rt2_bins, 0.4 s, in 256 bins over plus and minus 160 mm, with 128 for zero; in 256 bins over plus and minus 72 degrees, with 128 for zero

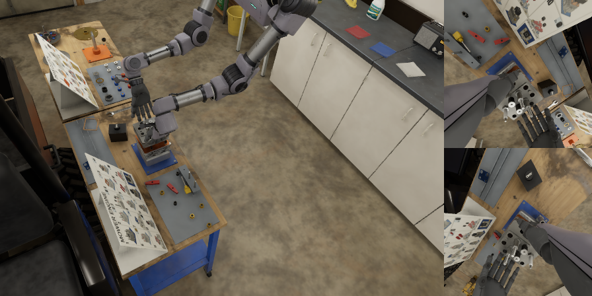R 523 -15 259, 0 97 -24, 1 -24 -97, 29, tips 55 104 75, 30 143 97, 5 154 102, -20 145 97, -44 122 85. L 522 28 256, 1 -97 -22, -1 -22 97, 29, tips 55 -104 75, 30 -143 97, 5 -153 102, -20 -145 98, -44 -122 86. Base. Camera 780 930 1256, -37 -50 -78, -86 50 9

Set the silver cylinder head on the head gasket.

0 128 128 118 128 128 128 218 128 128 128 128 128 128 128 128 128 128 127 129 128 128 128 128 128 118 128 128 128 217 128 128 128 128 128 128 128 127 127 128 128 128 128 128 128 128 128 128
